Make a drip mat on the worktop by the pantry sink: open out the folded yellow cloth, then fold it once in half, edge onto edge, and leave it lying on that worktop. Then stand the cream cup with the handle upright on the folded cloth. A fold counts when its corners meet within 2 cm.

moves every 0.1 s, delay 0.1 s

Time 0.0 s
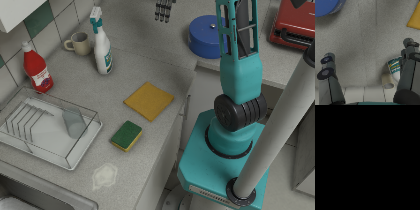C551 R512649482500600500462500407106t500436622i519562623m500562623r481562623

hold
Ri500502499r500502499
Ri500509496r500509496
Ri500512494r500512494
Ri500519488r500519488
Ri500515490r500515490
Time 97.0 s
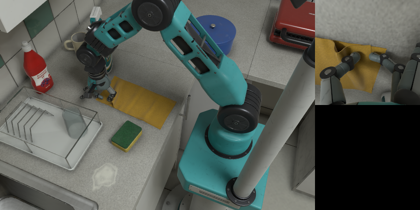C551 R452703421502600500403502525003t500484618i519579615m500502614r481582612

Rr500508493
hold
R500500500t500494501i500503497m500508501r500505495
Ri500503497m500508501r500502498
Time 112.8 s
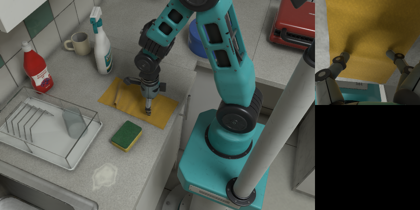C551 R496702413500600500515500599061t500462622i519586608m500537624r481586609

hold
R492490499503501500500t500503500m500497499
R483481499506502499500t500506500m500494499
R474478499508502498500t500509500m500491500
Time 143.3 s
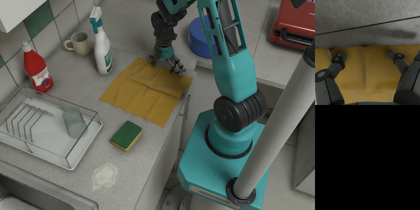C551 R507703462499600500588501453065t500458622i519585610m500538623r481586608

Rt500499500
hold
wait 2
R500497500
R500494500
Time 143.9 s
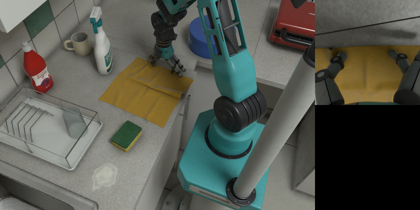C551 R507703462499600500588501453069t500458622i519585610m500541623r481586608

R500495500
hold
hold
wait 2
R505499497500501500500m500498501
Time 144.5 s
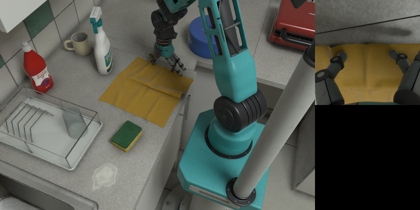C551 R507702462499600500588501453069t500457622i519585610m500542623r481586608

R510498494t500504500m500495501
R512497494500502499500m500494500
R511498494500502499500
R511499494500502499500m500495500
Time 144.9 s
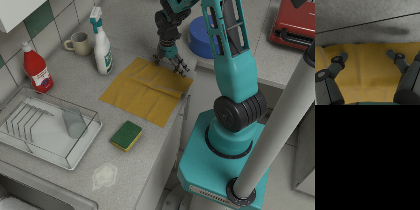C551 R511701460500600500587500451062t500460622i519585610m500537623r481586608

R510501494m500496500
R507504496500501500500t500501500
R503507498t500502500
Rt500503500
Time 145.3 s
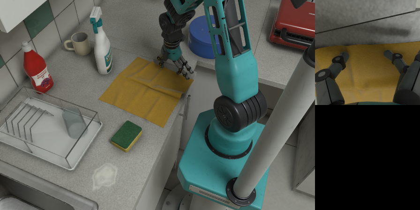C551 R515702458500600500586500449057t500461622i519585610m500533623r481586608

hold
Rt500503500
Rt500501500i500501499m500496500
Rm500499500
R500501500t500501500m500498500
Rt500502500i500502498m500502500
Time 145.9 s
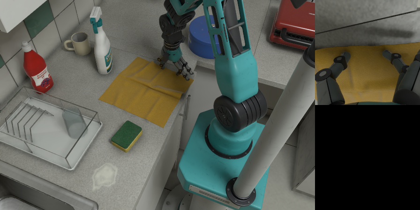C551 R515703458500600500586500449053t500464622i519584610m500531623r481586608

R500502500
hold
R500502500
hold
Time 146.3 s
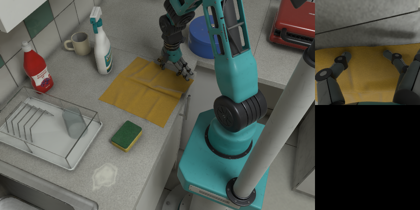C551 R515703458500600500586500449053t500465622i519584610m500533623r481586608

R500500500
Rt500501500
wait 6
R500501500
hold
hold
Rt500508500m500492500
Rm500489500
Rm500489500
Rm500492500
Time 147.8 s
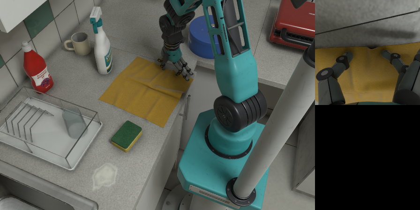C551 R515703458500600500586500449044t500469622i519584610m500528623r481586608

Rm500495500
hold
hold
hold
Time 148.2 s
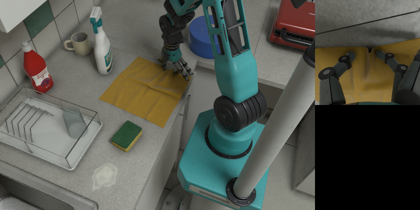C551 R515703458500600500586500449032t500473622i519584610m500520623r481586608

hold
Rt500512500m500492500
hold
Rm500493500
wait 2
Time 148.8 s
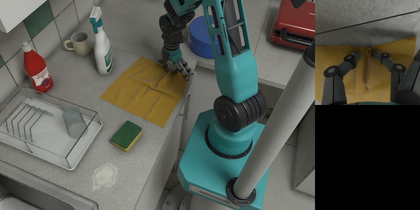C551 R515703458500600500586500449015t500482622i519584610m500512623r481586608

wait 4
Rt500496500m500505500
hold
hold
hold
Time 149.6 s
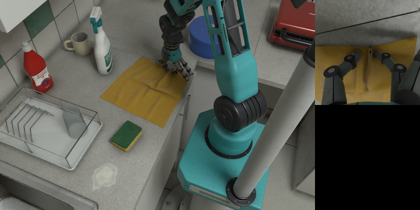C551 R515703458500600500586500449018t500482622i519585610m500515623r481586608

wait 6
R500500500
hold
hold
Rt500490500m500509500
Rt500483500m500511501
Rt500485500m500511501
Rm500512500
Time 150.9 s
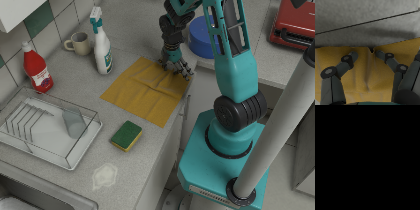C551 R515703458500600500586500449033t500474622i519585610m500522623r481586608

Rm500510500
hold
hold
hold
